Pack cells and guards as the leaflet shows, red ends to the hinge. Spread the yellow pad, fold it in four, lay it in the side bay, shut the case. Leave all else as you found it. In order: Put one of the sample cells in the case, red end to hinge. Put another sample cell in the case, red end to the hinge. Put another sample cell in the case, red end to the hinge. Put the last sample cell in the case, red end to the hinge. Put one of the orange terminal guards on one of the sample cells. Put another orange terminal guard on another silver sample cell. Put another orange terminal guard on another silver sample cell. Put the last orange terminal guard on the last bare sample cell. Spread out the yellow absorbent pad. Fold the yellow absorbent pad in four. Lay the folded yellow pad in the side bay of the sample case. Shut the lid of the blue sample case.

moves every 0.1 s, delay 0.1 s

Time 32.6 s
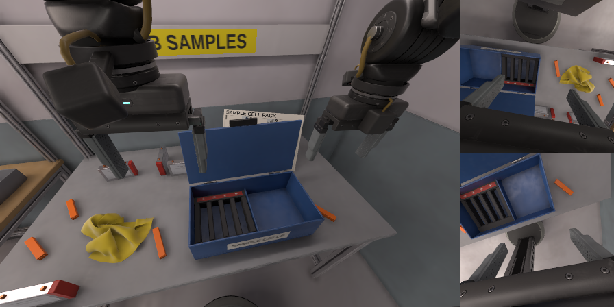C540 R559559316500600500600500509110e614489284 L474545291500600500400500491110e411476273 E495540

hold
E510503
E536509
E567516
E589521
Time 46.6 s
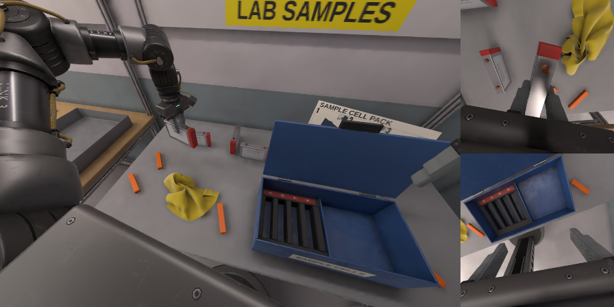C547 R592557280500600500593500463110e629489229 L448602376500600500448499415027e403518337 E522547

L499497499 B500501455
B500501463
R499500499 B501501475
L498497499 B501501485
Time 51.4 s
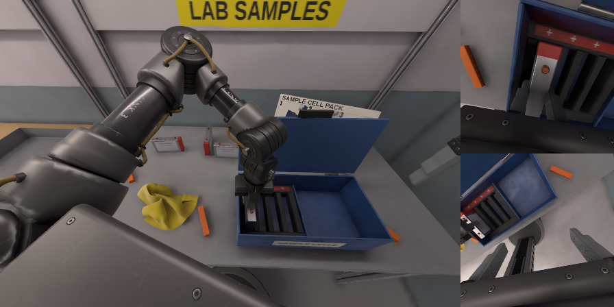C547 R592557281500600500593500463110e627487228 L518631312500600500600500497027e476529344 E522547

hold
hold
L499498500
L499498501
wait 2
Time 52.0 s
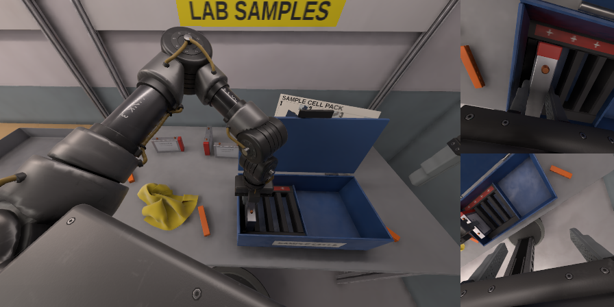C547 R592557281500600500593500463110e627487228 L517631312500600499600500497027e476530344 E522547

L500507500
L500515500e506512500
L500515500e506513500
L500511499500500500515e503508501
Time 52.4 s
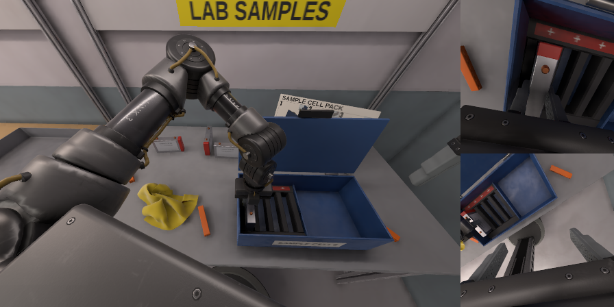C547 R592557281500600500593500463110e627487228 L518635312500600500600500497027e477533344 E522547

L499507499500500500506e502504500
L499502499
hold
hold
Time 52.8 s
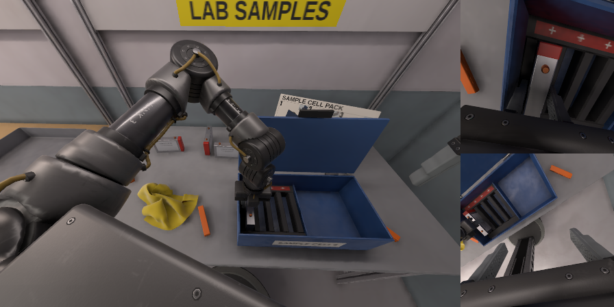C547 R592557281500600500593500463110e627487228 L517638312500600500600500497033e478535345 E522547

L500499500
L500494500
L500480501
L498465502500500500529
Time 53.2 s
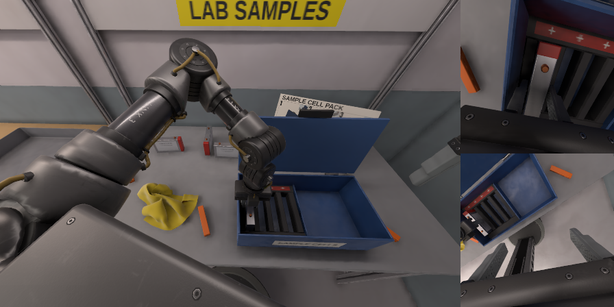C547 R592557281500600500593500463110e627487228 L517636312500600500600500497033e478534344 E522547

L492453503
L482450506
L462465514e453469502
L446486521e439486509
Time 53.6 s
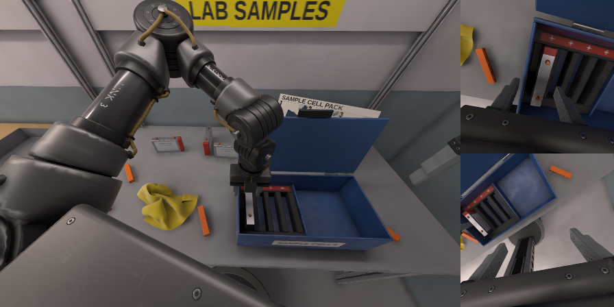C547 R592557281500600500593500463110e627487228 L512617315500600500600500497062e469520343 E522547

L439497528e430498510
L440500532e427504507
L445500537500500500500e428506501
L451499542
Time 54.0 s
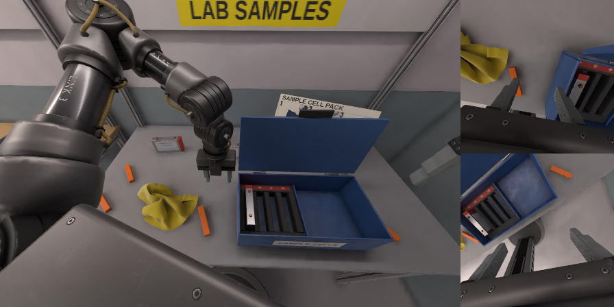C547 R592557281500600500593500463110e627487228 L487615326501600499600499497062e440517346 E522547

L457499549
L463500556
L470501561
L479500564e488504498
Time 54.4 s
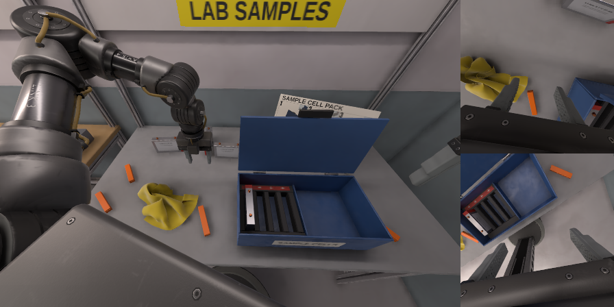C547 R592557281500600500593500463110e627487228 L469615349501600499600499497062e415522344 E522547

L488500566e507502503
L496499567e519503507
L502499567e530504510
L506499568e542504512
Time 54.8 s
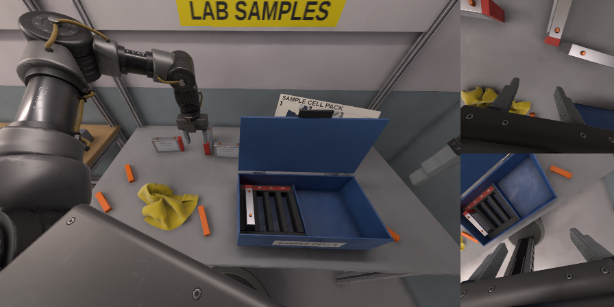C547 R592557281500600500593500463110e627487228 L464615376501600499600499497062e414524345 E522547

L512501568
L517503563
L516507549
L511511531e540524506
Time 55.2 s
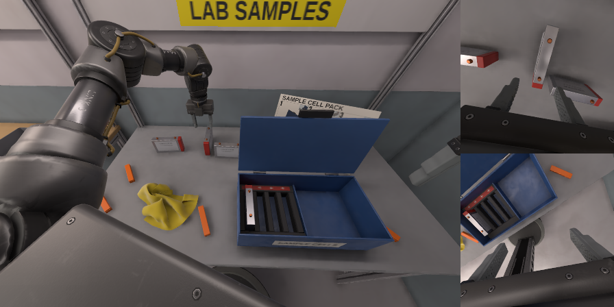C547 R592557281500600500593500463110e627487228 L468616403501600499600499497062e436528350 E522547

L506509515e520517503
Le506507501
hold
hold
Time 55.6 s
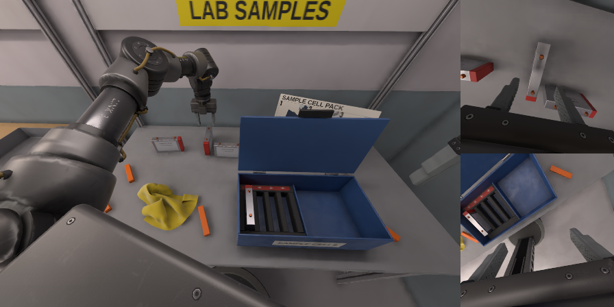C547 R592557281500600500593500463110e627487228 L470619409500600499600500497062e447535352 E522547

hold
hold
L501500501
L501500501
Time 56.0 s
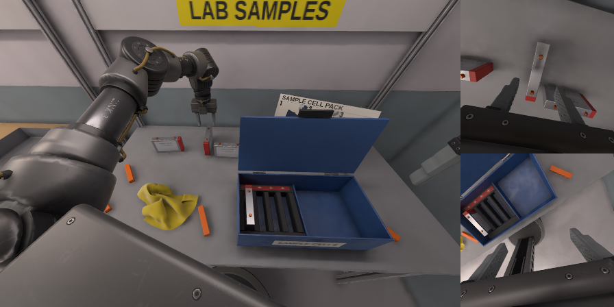C547 R592557281500600500593500463110e627487228 L470619409500600500600500497062e446535352 E522547

hold
hold
hold
L499509500
L498518499500499500484
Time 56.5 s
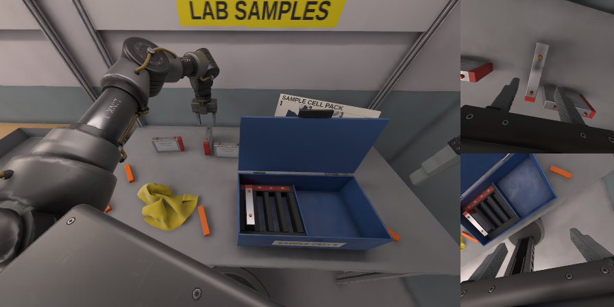C547 R592557281500600500593500463110e627487228 L471619409500600500600500497062e447535352 E522547

L498527499e495521504
L498532499
L498532499
L499528499
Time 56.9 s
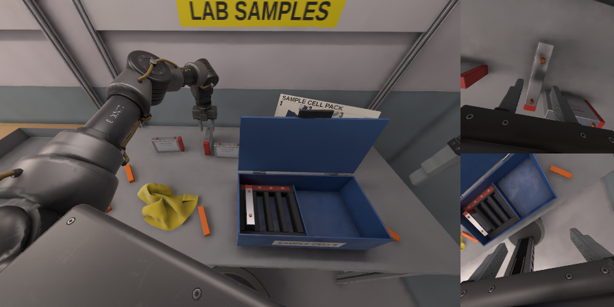C547 R592557281500600500593500463110e627487228 L470630409500600500600500498046e446543353 E522547

L500522499
L500515499
L500508499
hold
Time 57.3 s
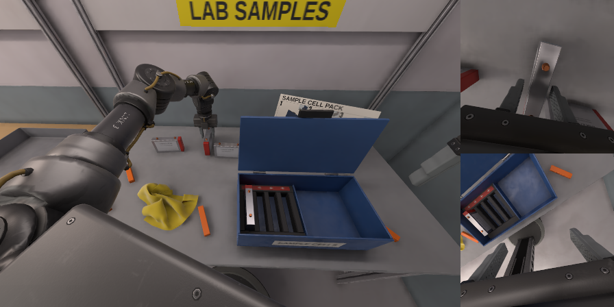C547 R592557281500600500593500463110e627487228 L470639409500600500600500498046e446550354 E522547

L500500500
L500500500500500500466
hold
hold
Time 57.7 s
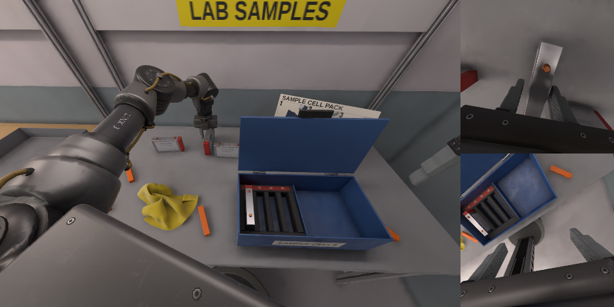C547 R592557281500600500593500463110e627487228 L470640409500600500600500498042e446550354 E522547

hold
hold
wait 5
L498499499
hold
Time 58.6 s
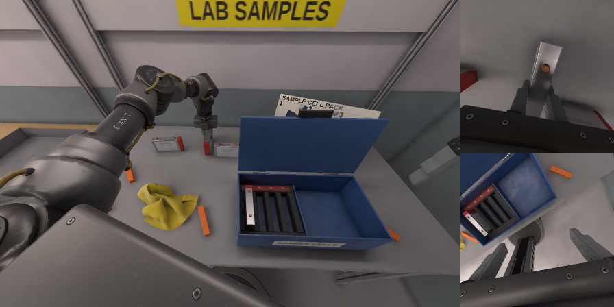C547 R592557281500600500593500463110e627487228 L470640409500600500600500498027e446550354 E522547

hold
hold
L499489499
L499476499
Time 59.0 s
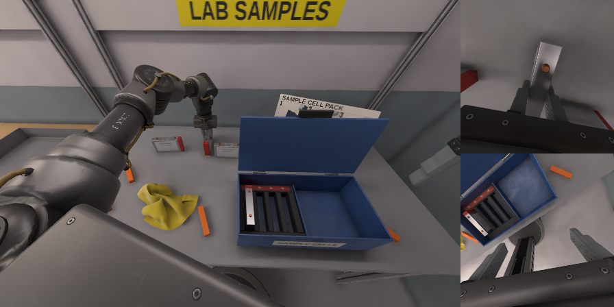C547 R592557281500600500593500463110e627487228 L469640408500600500600500498027e446550354 E522547

L500458500
L500444498
L500435496501502500500
L499434493501505500500
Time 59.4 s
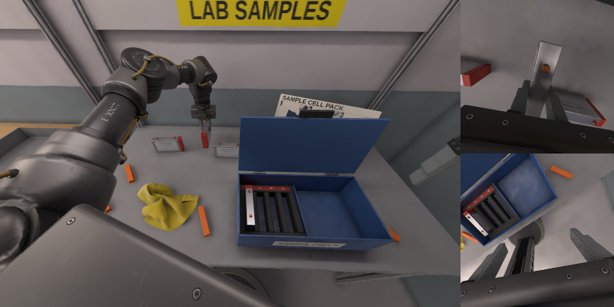C547 R592557281500600500593500463110e627487227 L469622408500600500600500498027e444540352 E522547

L495447479500514500500
L492461464500525500500
L490477449500533500500
L490488440499538499500
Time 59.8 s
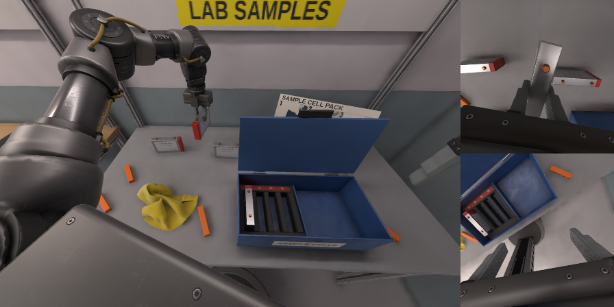C547 R592557281500600500593500463110e627487227 L466603397500600501596501471027e433523348 E522547

L492495435499542500500e455485484
L497498436499542500500e465488485
L502499436499542500500e475491487
L506498434499543500500e483491489
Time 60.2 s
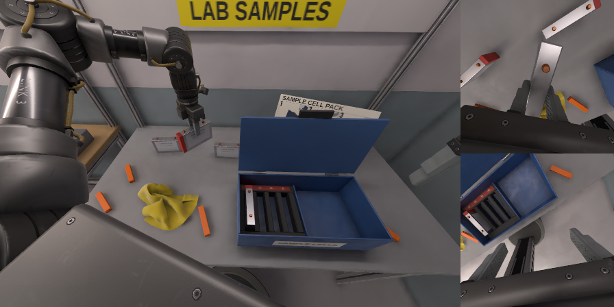C547 R592557281500600500593500463110e627487228 L464602370500600500562501422027e414517342 E522547

L512496435499543500500e496489493
L519496438499542500500e509488497
L529496442499542500500e525486501
L536496446499542500500e539485503
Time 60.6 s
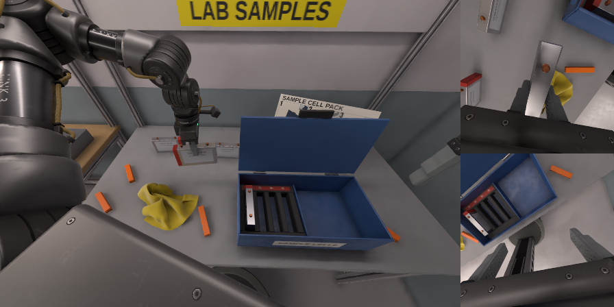C547 R592557281500600500593500463110e627487228 L470602344500600501504501400027e411513339 E522547

L544497451499543500500e551485505
L548499457499543500500e560488504
L553499463499543500500e566491501
L556499469500542500500e567494497
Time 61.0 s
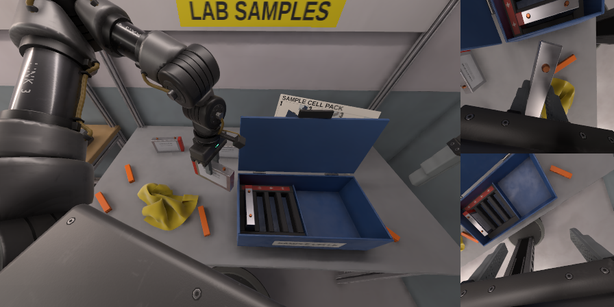C547 R592557281500600500593500463110e627487228 L488602325499600500444500417027e431507341 E522547

L559498473500542500500e567496493
L560498476499542500500e564498488
L562498480499542499500e559499485
L560500485500540499500e555501483
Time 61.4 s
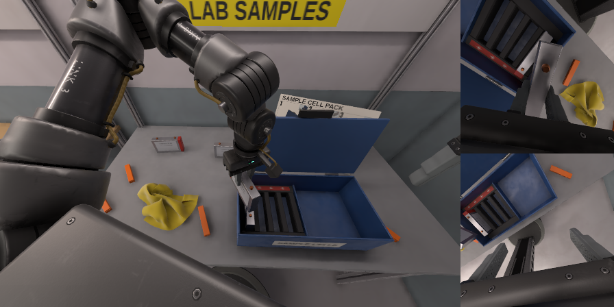C547 R592557281500600500593500463110e627487228 L513602314499600500406499466027e460505338 E522547

L543507490500529499500e542508488
L523517494500515500500e527513496
L508515499500506500500e513510500
Le504503500
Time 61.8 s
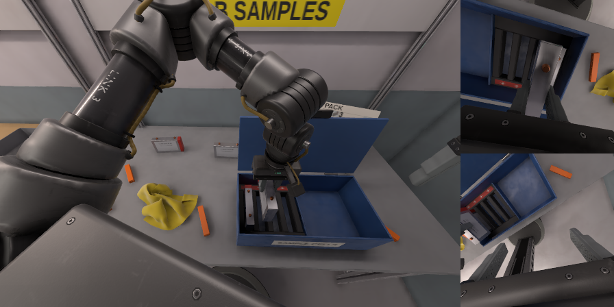C547 R592557281500600500593500463110e626487228 L528608310499600500400499502027e478509334 E522547

L499498500
hold
hold
hold
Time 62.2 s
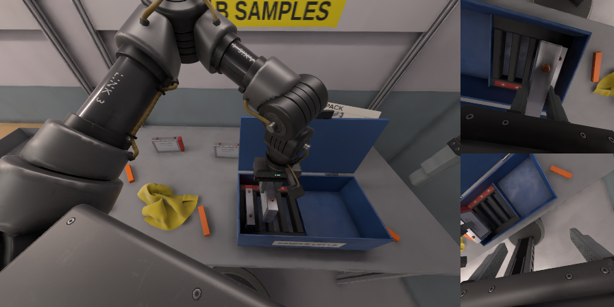C547 R592557281500600500593500463110e627487228 L529608311499600500400499503027e480510334 E522547

L501508500
L502519501
L502528501
L502531501
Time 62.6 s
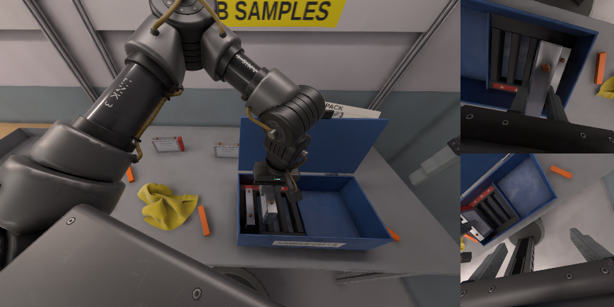C547 R592557281500600500593500463110e627487228 L530614311499600500400499503027e482513335 E522547

L501528500
L500522500
L499515500500500499500
L499510499
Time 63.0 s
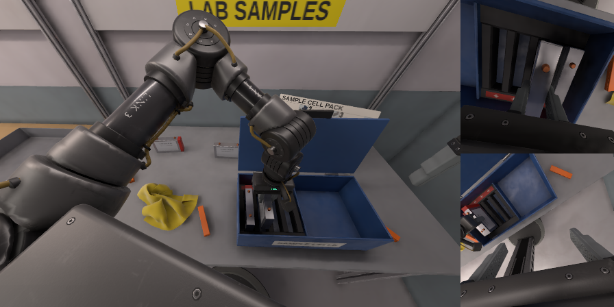C547 R592557281500600500593500463110e627487228 L530627311499600500400499503027e485523337 E522547

L499507499
L500506500e503504499
L500505501e501503500
Le501500499
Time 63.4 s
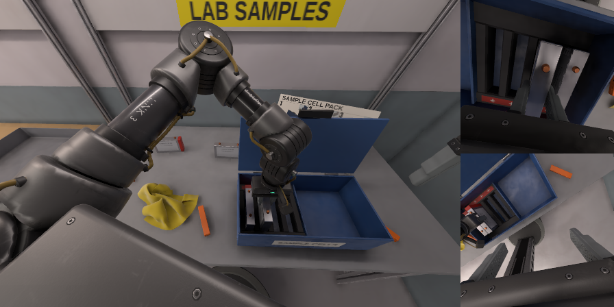C547 R592557281500600500593500463110e627487228 L530631311500600500400500503027e487527338 E522547

hold
hold
L501507501
L501515502
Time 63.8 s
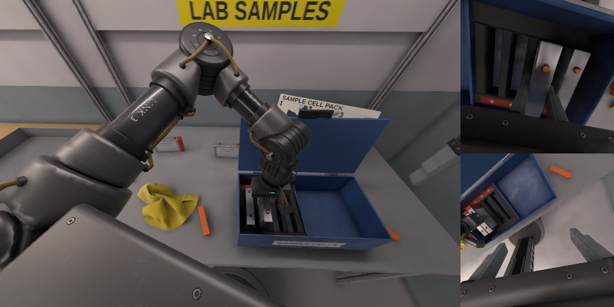C547 R592557281500600500593500463110e627487228 L530631311500600500400500503027e487527338 E522547

L501515502
L501512502500500500515
L501507502501500500506
L501502501501500499500
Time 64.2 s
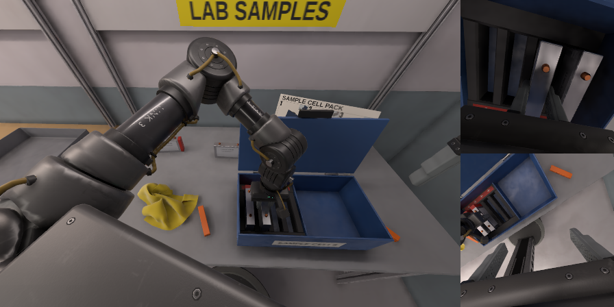C547 R592557281500600500593500463110e627487228 L530638311499600499400499503027e488533339 E522547

L500502500
hold
L499499500
L499496499
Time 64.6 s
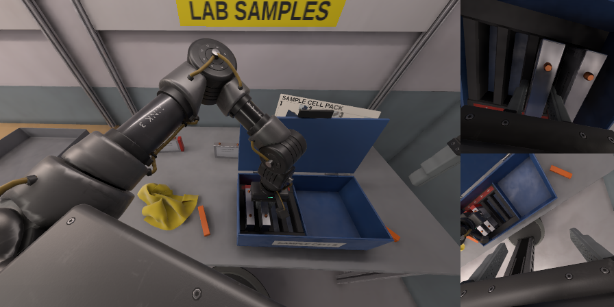C547 R592557281500600500593500463110e627487228 L530639311500600500400500503033e488534339 E522547

L499485499
L499471499
L496457501500499500500e487463494
L489450502500496500529
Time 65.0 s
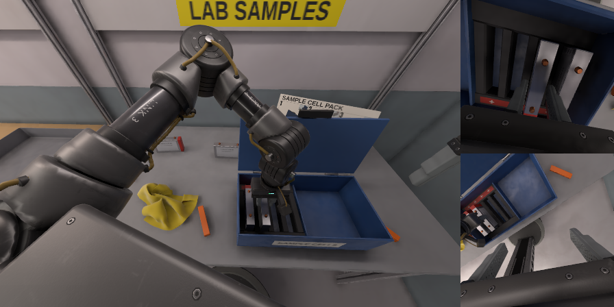C547 R592557281500600500593500463110e627487228 L530630311500600500400500502033e486528338 E522547

L469462505500490500500
L449479509500484501500
L439493513499480500500
L438500516499479500500e442497515
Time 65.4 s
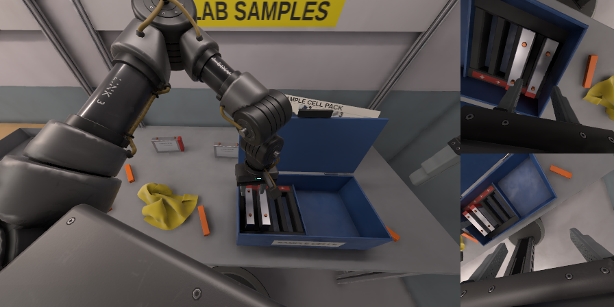C547 R592557281500600500593500463110e627487228 L515616314500600501401500485057e472515340 E522547

L439501522500478501500
L442499527500479501500
L445499534500479501500
L450499540500479500500e433506498
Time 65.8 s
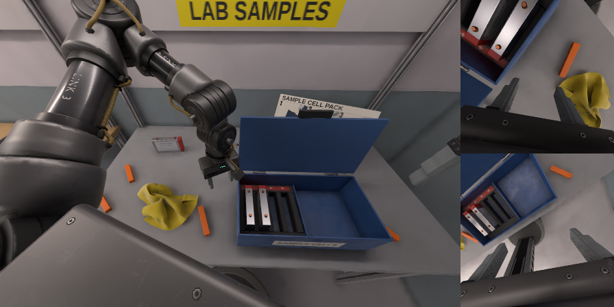C547 R592557281500600500593500463110e627487228 L489616324500600500411500455062e444515346 E522547

L456500546500479500500e441506494
L463500550500479501500
L473501556500478501500
L484501560501477500500
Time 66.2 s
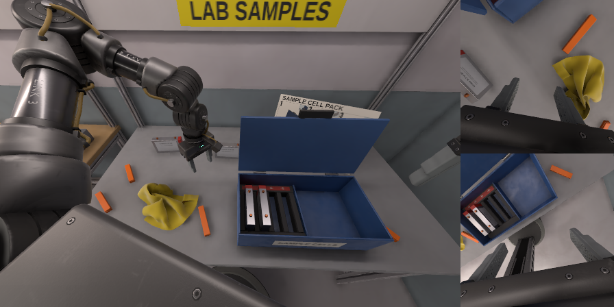C547 R592557281500600500593500463110e627487228 L472616344500600500430500429062e418518344 E522547

L501501561501478500500
L517501560501478501500
L532501555500478501500e547504512
L543500550501478500500
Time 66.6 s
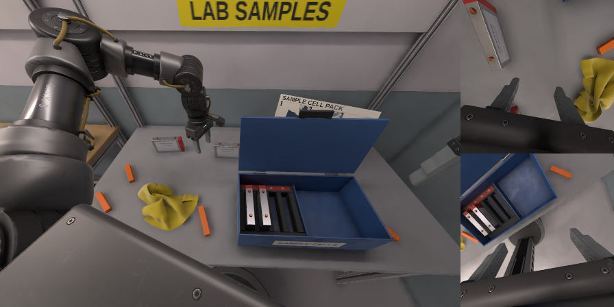C547 R592557281500600500593500463110e627487228 L473617370500600499457499410062e419523346 E522547

L551500541501479500500
L553502532501481500500
L544507522501485500500
L529511512501490500500
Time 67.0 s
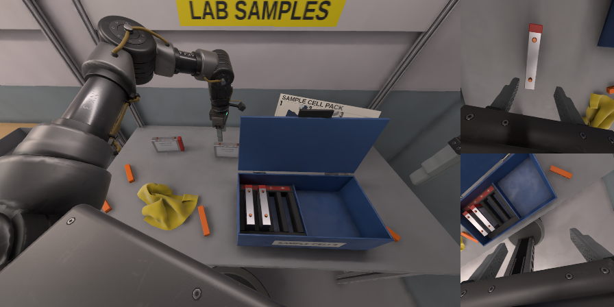C547 R592557281500600500593500463110e627487228 L493617386500600499486499401062e444526350 E522547

L515509505
hold
hold
hold
